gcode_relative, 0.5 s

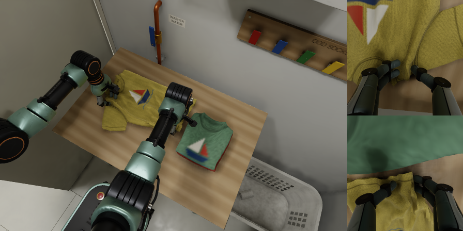R 570 -156 820, -2 0 -100, -99 10 2, 34, tips 0 -27 146, 12 25 147, -12 25 147. L 543 145 819, 2 -9 -100, -100 -4 -2, 22, tips 0 20 146, 12 -18 147, -12 -19 147. Base. Camera 288 -278 1608, 36 17 -91, 47 -88 2

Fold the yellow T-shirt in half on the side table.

T1 G91 G1 X0.2 Y-0.5 Z-0.6 A0.2 B2.1 C0.2 S25.6
T1 M100 (thumb) 0.0 11.9 -2.9
T1 M100 (index) 0.0 -5.7 -1.6
T1 M100 (middle) 0.0 -6.4 -1.4
T2 G91 G1 X1.3 Y0.0 Z-0.9 A0.0 B0.0 C0.0 S0.0
T2 M100 (thumb) 0.0 -17.3 -6.4
T2 M100 (index) 0.0 11.7 -4.0
T2 M100 (middle) 0.0 14.3 -5.0
